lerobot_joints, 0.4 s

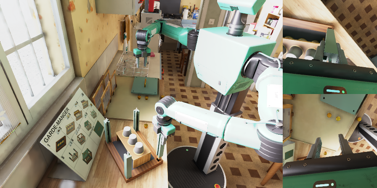R joints 80 88 -77 133 -88 93 -45, 386 -402 310, 0 0 -100, -100 0 0, 44. L joints 84 39 -100 107 -98 79 75, 537 155 182, -1 0 -100, -10 99 0, 26. Torso joints 854. Base. Camera 896 624 837, -37 -74 -56, -90 43 4
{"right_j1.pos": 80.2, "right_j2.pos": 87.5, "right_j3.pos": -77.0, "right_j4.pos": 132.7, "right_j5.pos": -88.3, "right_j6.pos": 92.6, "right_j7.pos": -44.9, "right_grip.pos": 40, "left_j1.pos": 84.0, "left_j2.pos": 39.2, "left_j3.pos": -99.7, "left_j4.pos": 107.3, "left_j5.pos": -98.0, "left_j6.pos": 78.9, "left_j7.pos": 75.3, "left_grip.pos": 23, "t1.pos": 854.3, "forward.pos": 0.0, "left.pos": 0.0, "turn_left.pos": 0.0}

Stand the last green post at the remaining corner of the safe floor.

{"right_j1.pos": 80.2, "right_j2.pos": 87.6, "right_j3.pos": -77.0, "right_j4.pos": 132.7, "right_j5.pos": -88.3, "right_j6.pos": 92.6, "right_j7.pos": -45.0, "right_grip.pos": 40, "left_j1.pos": 81.8, "left_j2.pos": 38.7, "left_j3.pos": -100.7, "left_j4.pos": 106.3, "left_j5.pos": -100.6, "left_j6.pos": 77.1, "left_j7.pos": 75.3, "left_grip.pos": 1, "t1.pos": 854.3, "forward.pos": 0.0, "left.pos": 0.0, "turn_left.pos": 0.0}
